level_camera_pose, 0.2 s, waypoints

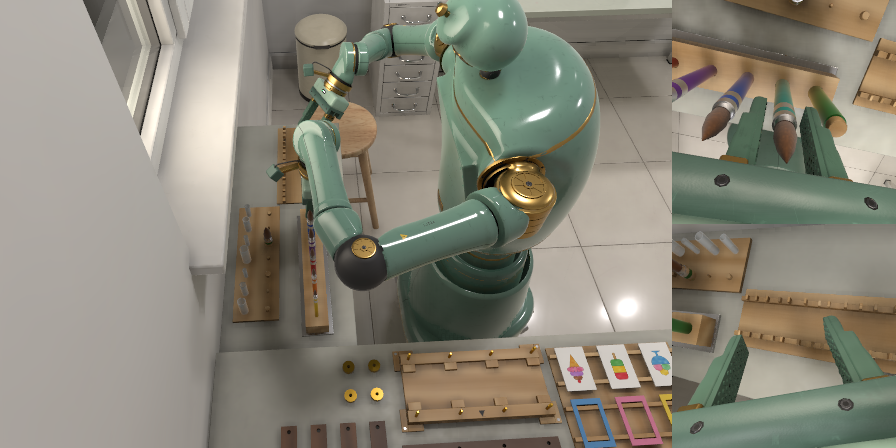R -70 933 969, -54 75 -39, -41 16 90, 66. L -59 930 720, -11 99 -1, -8 0 100, 31. Base. Camera 1809, 0 81 58, 100 0 0
R483733492446575461459516590066 L485732430489599499492500600031 B500500500

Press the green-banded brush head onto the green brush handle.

L485732430490599499492500600031
